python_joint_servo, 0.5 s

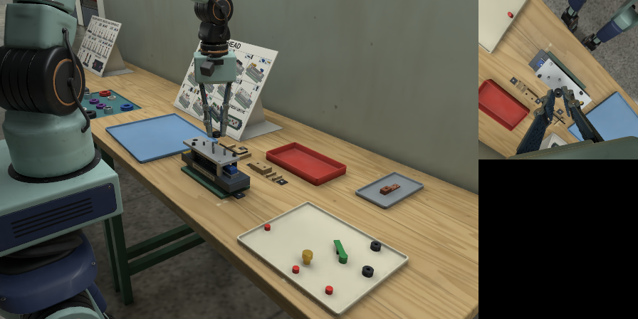R joints -39 23 -32 120 17 41 117, 426 83 142, 0 -1 -100, -86 51 0, 19. Torso joints 430. Base. Camera -107 -693 522, 55 71 -45, 79 -61 1
arm.servo_j([-0.687, 0.403, -0.550, 2.101, 0.301, 0.719, 2.050])
arm.gripper.move(0.019)
torso.move(0.430)
base.move(0.000, 0.000, 0.000)

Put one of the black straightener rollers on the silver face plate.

arm.servo_j([-0.693, 0.424, -0.524, 2.108, 0.326, 0.689, 2.042])
arm.gripper.move(0.017)
